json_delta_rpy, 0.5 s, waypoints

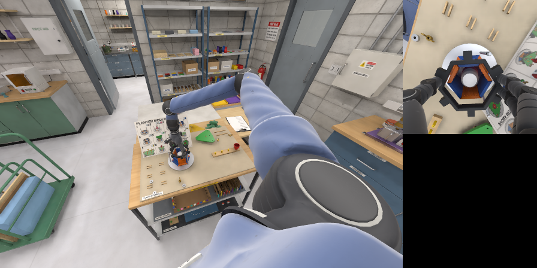R 747 -388 1000, 0 -3 -100, 100 0 0, 120, tips 0 -72 177, 15 68 178, -15 74 178. Base. Camera 121 -65 1747, 57 -50 -65, -66 -75 0

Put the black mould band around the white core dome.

{"arm": {"position": {"x": -1.3, "y": -1.5, "z": -20.0}, "grip": 0.70, "thumb": {"thumb_x": 0.0, "thumb_y": 11.0, "thumb_z": 1.6}, "index": {"index_x": 0.0, "index_y": -9.4, "index_z": 0.9}, "middle": {"middle_x": 0.0, "middle_y": -9.5, "middle_z": 1.2}}, "base": {"forward": 0.0, "left": 0.2, "turn_left": 0.0}}
